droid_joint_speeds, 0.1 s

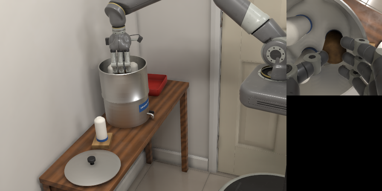R joints -1 45 22 69 -40 82 -121, 715 153 956, 0 0 -100, -49 87 1, 24, tips 0 -23 175, 30 19 178, 0 25 179, -30 19 178. Torso joints 705. Base. Camera -245 1401 1640, 50 -73 -47, -84 -53 -7

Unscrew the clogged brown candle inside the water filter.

[0.19, 0.02, 0.31, 0.03, -0.22, 0.04, -1.73, 0.94, 0.000, 0.000, 0.000, 0.000, -0.010, -0.013, 0.000, 0.016, -0.002, 0.000, 0.000, 0.000, 0.000, 0.000, 0.000, 0.00]
